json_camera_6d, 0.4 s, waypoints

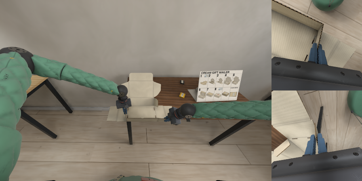R 236 227 709, -38 51 77, -7 82 -57, 8. L -85 179 741, 7 84 55, -98 15 -12, 2. Base. Head 0 41. Camera 697, 0 -75 -67
{"right": {"position": [0.236, 0.227, 0.709], "rotation": [0.922, 0.271, 0.276, -0.068, 0.816, -0.574], "gripper": 0.008}, "left": {"position": [-0.085, 0.179, 0.741], "rotation": [0.180, 0.527, -0.830, -0.981, 0.153, -0.115], "gripper": 0.002}, "base": [0.000, 0.000, 0.000], "head": [0.000, 0.721]}

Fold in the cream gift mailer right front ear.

{"right": {"position": [0.236, 0.227, 0.709], "rotation": [0.923, 0.271, 0.273, -0.071, 0.818, -0.571], "gripper": 0.000}, "left": {"position": [-0.085, 0.178, 0.741], "rotation": [0.178, 0.530, -0.829, -0.982, 0.145, -0.118], "gripper": 0.000}, "base": [0.000, 0.000, 0.000], "head": [0.008, 0.722]}
